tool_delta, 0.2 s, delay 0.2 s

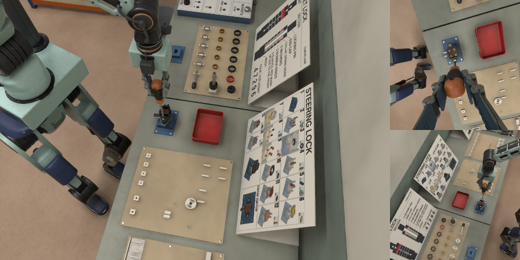R -112 720 541, 0 100 0, 98 0 -18, 31. Base. Camera 1768, 0 87 49, 100 0 0

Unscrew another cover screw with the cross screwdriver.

R500500507500500500491 B500500500
